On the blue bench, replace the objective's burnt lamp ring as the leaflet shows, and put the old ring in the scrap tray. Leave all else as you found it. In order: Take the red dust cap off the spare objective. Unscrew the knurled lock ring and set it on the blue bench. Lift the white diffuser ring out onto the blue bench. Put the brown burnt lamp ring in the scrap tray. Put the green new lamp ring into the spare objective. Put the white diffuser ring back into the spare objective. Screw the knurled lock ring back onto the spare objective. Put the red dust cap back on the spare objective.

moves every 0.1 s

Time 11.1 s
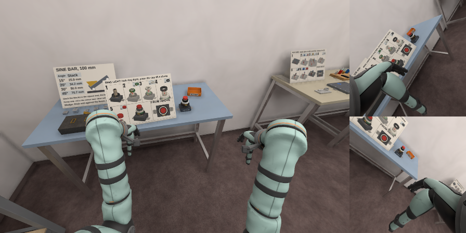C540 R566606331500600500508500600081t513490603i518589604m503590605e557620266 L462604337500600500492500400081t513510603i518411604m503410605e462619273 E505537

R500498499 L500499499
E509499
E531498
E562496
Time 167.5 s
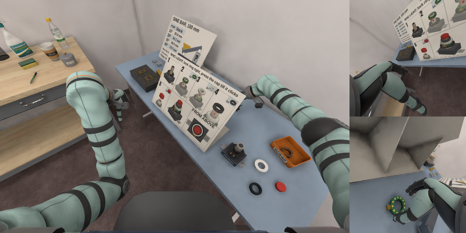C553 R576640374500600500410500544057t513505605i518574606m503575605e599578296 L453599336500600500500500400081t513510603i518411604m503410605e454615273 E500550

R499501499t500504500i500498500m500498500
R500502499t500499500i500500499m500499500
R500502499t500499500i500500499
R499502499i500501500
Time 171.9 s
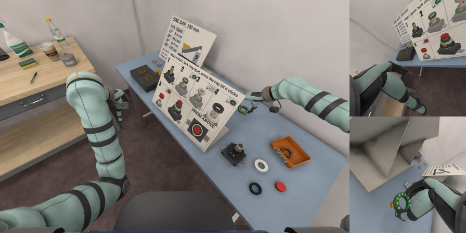C553 R585624358501600501429500571040t513511604i518565605m504564605e624566275 L453599336500600500500500400081t513510603i518411604m503410605e454615273 E500550

R509488472499514501500
R506488470499514500500
R503489469500514500500
R500490469500514501500
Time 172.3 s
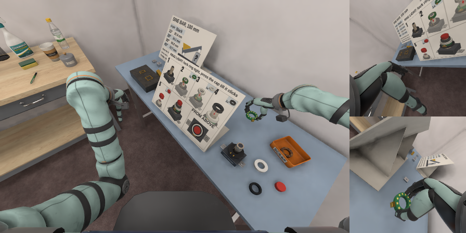C553 R588620347501600501444500583040t513511604i518565605m504564605e631556263 L453599336500600500500500400081t513510603i518411604m503410605e454615273 E500550

R497492469500514501500
R495493470499514500500
R493495470499515500500
R492496471500515500500
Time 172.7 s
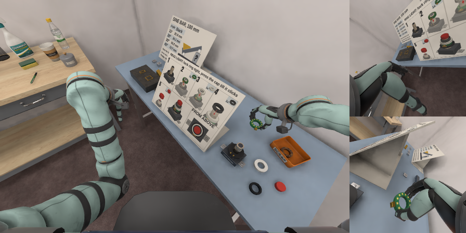C553 R587618333501600501467499594040t513511604i518565605m504564605e634548254 L453599336500600500500500400081t513510603i518411604m503410605e454615273 E500550

R491496473500513500500
R492497477499511501500t500520497i500487498
R494497484499508501500
R496498490500505500500
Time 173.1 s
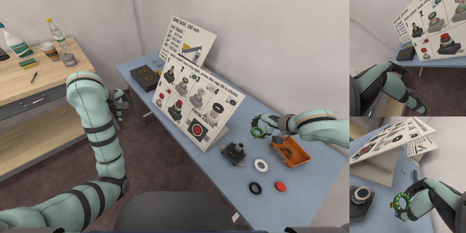C553 R584617324500600501482499598040t513511604i518564605m504564605e635544250 L453599337500600500500500400081t513510603i518411604m503410605e454615273 E500550

R497498495
hold
hold
Rt503521497
R498498500 B499500499
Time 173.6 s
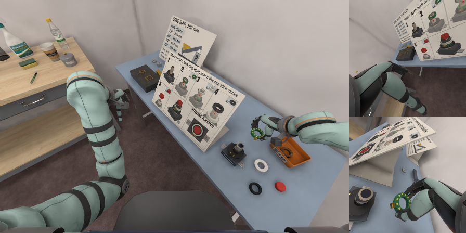C553 R583617322500600501485499599040t512511604i518564605m504564605e635544249 L453599336500600500500500400081t513510603i518411604m503410605e454615273 E500550

R497498503499499500500 B498500497
R496498505 B497500495
R495498507500499500500 B496501493
R494499510501498500500 B494501491
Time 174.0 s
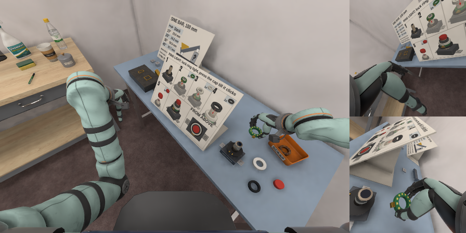C553 R582616324500600500484500599040t513511605i518564605m504564605e635547251 L453599336500600500500500400081t513510603i518411604m503410605e454615273 E500550

R491498512501497500500 B493501489
R491498513 B492501487
R490498516500497500500 B491501485
R489498518500496500500 B490501483
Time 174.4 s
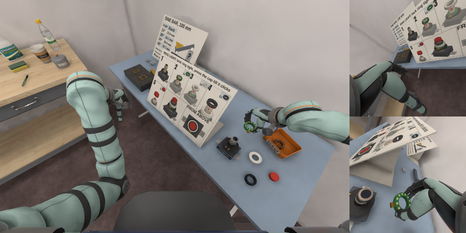C553 R579617330500600500480500598040t513511605i518564605m504564605e634553256 L453599336500600500500500400081t513510603i518411604m503410605e454615273 E500550

R487498520501497500500 B489501482
R486498521501497499500 B488501481
R485498521501496500500 B487501480
R484498522501496500500 B487502479
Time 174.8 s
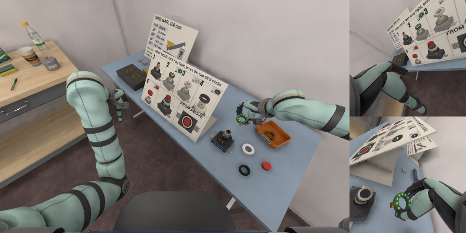C553 R574617340500600500475500597040t513511605i518564605m504564605e630559264 L453599336500600500500500400081t513510603i518411604m503410605e454615272 E500550

R483498522500496500500 B486502478
R482498523500495500500 B486502477
R481498523501495500500 B486502477
R481498524501496500500 B485502477
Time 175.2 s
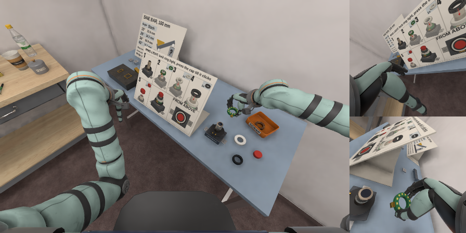C553 R566617351500600500468500595040t513511605i518564605m504564605e624565274 L453599336500600500500500400081t513510603i518411604m503410605e454615273 E500550

R481498523501496500500 B485501477
R480498522501496500500 B486501477
R481498522501496500500 B486502477
R480498521501495500500 B486502478
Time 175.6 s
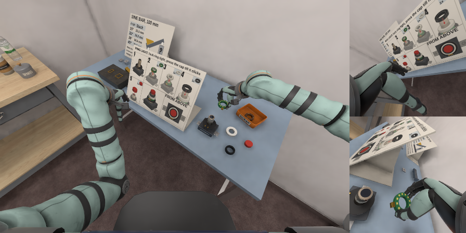C553 R558617361500600500462500592040t513511605i518564605m504564605e616568284 L453599336500600500500500400081t513510603i518411604m503410605e454615273 E500550

R480498519500496500500 B487502479
R481498518500496500500 B488502480
R482498517501496500500 B488501480
R483498516501497500500 B489501482
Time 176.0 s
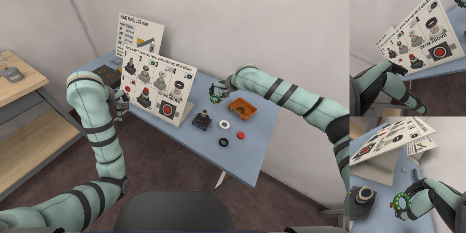C553 R549617371500600500455500589040t513511605i518564605m504564605e607570294 L453599336500600500500500400081t513510603i518411604m503410605e454615273 E500550

R485498514501497500500 B490501484
R486498512501497500500 B491501485
R487498510501498500500 B492501487
R489498509500498500500 B493501489
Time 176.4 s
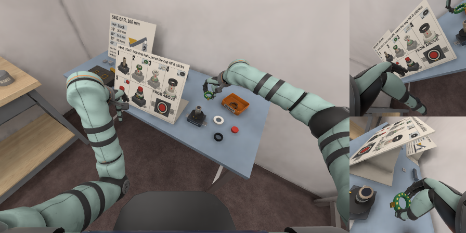C553 R543617377500600501451499587040t513511605i518564605m504564605e600570299 L453599336500600500500500400081t513510603i518411604m503410605e454615273 E500550

R491498507 B494501491
R493498505501499500500 B496500493
R494498503 B497500495
R497499502 B498500497
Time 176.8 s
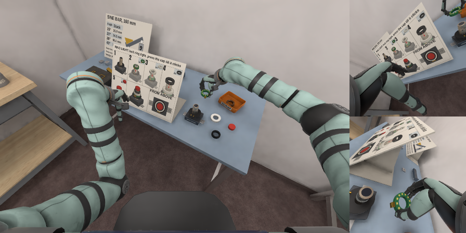C553 R540616380500600501449499586040t513511605i518564605m504564605e596570301 L453599336500600500500500400081t513510603i518411604m503410605e454615273 E500550

R499499500
Rt503521496m500493499
hold
hold
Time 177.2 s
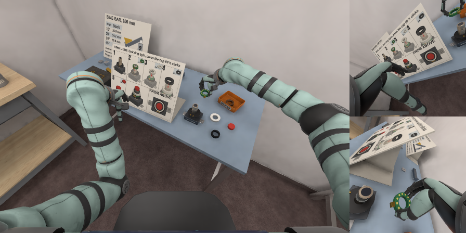C553 R539617380500600501449499586040t514511605i518565605m503564605e596570301 L453599336500600500500500400081t513510603i518411604m503410605e454615273 E500550

R498498496500501500500
R496498493500503500500
R492498490500505500500
R489498487500506500500
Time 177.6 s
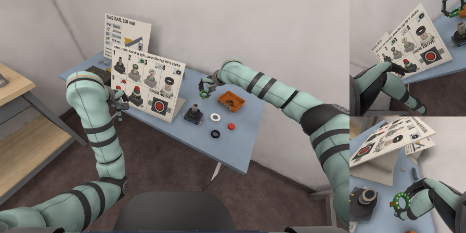C553 R538616378500600501453499588040t514511605i518565605m503564606e597571301 L453599336500600500500500400081t513510603i518411604m503410605e454615273 E500550

R487499484500508500500
R485500481500509500500
R484500480500509500500
R485501481500510500500t500521496
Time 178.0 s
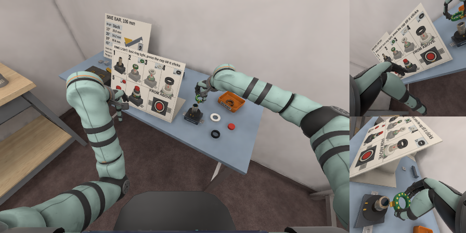C553 R532617371500600501465499594040t514511605i518565605m503564606e597572300 L453599336500600500500500400081t513510603i518411604m503410605e454615273 E500550

R487502484499509499500
R489503486499507499500
R492503490500505500500
R495502493500503500500
